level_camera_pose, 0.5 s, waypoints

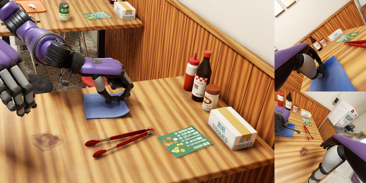R -381 640 958, 0 100 0, 92 0 -40, 168, tips 26 -18 216, 37 182 218, 7 183 219, -22 184 213, -49 181 180. L -3 826 1266, 42 90 9, -88 43 -21, 0, tips 30 -69 195, 34 -91 199, 11 -79 110, -17 -75 98, -39 -73 89. Camera 856, 4 53 85, 100 -8 0
R405660489500600500592500460168t500500500i500500500m500500500r500500500l500500500 L499706566542590509412543479000t500500500i500500500m500500500r500500500l500500500

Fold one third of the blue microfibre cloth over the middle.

L491705565557580516423560478000t502482492i502519488l501501500
